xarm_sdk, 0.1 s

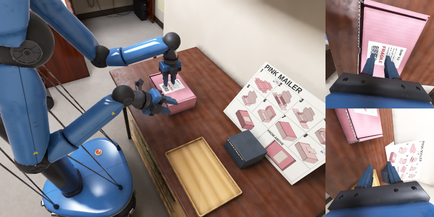R 446 -188 166, 82 -3 -58, 58 -2 82, 40. L 539 3 107, 1 -1 -100, 100 -1 1, 30. Base. Camera 173 -641 764, 30 58 -76, 90 -43 3
right.set_servo_cartesian([445.7, -187.8, 166.2, 125.3, 0.0, 88.2])
right.set_gripper_position(364)
left.set_servo_cartesian([539.5, 3.0, 107.4, 179.6, 0.4, 89.2])
left.set_gripper_position(267)
base.move(0.0, 0.0, 0.0)

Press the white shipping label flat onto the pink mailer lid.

right.set_servo_cartesian([444.8, -187.5, 166.9, 125.3, 0.0, 88.2])
left.set_servo_cartesian([524.9, 31.0, 129.1, 174.2, 2.4, 93.7])
left.set_gripper_position(546)
base.move(0.1, 0.0, 0.0)
